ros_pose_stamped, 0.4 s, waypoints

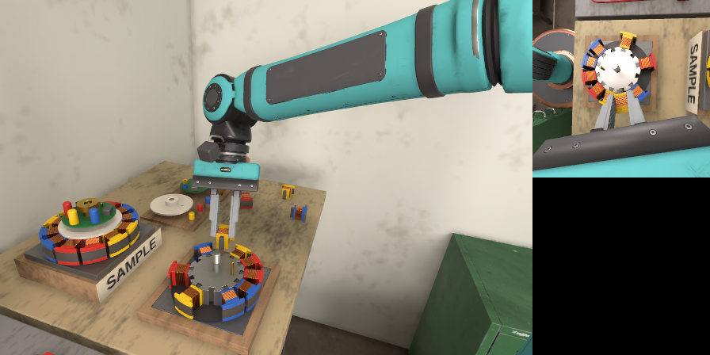R 517 16 92, -20 33 -92, 85 52 0, 20. Base. Camera 215 364 408, 49 -77 -42, -83 -56 6
pose: {position: {x: 0.5172, y: 0.0161, z: 0.0921}, orientation: {x: -0.480, y: -0.854, z: -0.098, w: 0.174}}
gripper: {position: 0.0205}
base: {forward: 0.0000, left: 0.0000, turn_left: 0.000}

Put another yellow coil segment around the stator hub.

pose: {position: {x: 0.5179, y: 0.0169, z: 0.0894}, orientation: {x: -0.481, y: -0.854, z: -0.098, w: 0.174}}
gripper: {position: 0.0004}
base: {forward: 0.0001, left: -0.0002, turn_left: 0.000}
